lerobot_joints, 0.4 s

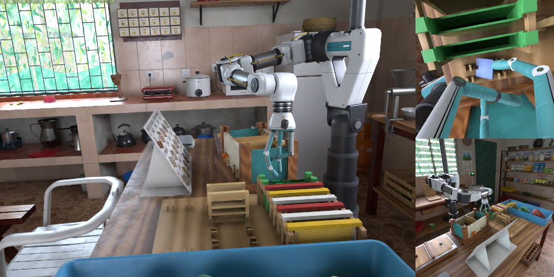R joints 80 12 -94 98 -106 78 -33, 408 137 106, 7 13 -99, 51 -86 -7, 73, tips 0 53 154, 17 10 199, -48 28 199. Torso joints 419. Base. Camera 986 940 496, -36 -90 -26, -92 38 -4
{"j1.pos": 79.6, "j2.pos": 12.4, "j3.pos": -93.7, "j4.pos": 98.4, "j5.pos": -105.7, "j6.pos": 78.2, "j7.pos": -33.3, "grip.pos": 42, "thumb_x.pos": 0.0, "thumb_y.pos": 53.3, "thumb_z.pos": 153.9, "index_x.pos": 17.2, "index_y.pos": 9.9, "index_z.pos": 199.2, "middle_x.pos": -48.3, "middle_y.pos": 27.7, "middle_z.pos": 199.5, "t1.pos": 418.8, "forward.pos": 0.0, "left.pos": 0.0, "turn_left.pos": 0.0}

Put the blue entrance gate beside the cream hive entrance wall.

{"j1.pos": 75.8, "j2.pos": 11.6, "j3.pos": -96.7, "j4.pos": 95.5, "j5.pos": -110.0, "j6.pos": 74.5, "j7.pos": -34.5, "grip.pos": 42, "thumb_x.pos": 0.0, "thumb_y.pos": 53.4, "thumb_z.pos": 153.8, "index_x.pos": 17.2, "index_y.pos": 10.3, "index_z.pos": 199.3, "middle_x.pos": -47.9, "middle_y.pos": 27.9, "middle_z.pos": 199.0, "t1.pos": 418.7, "forward.pos": 0.0, "left.pos": 0.0, "turn_left.pos": 0.0}
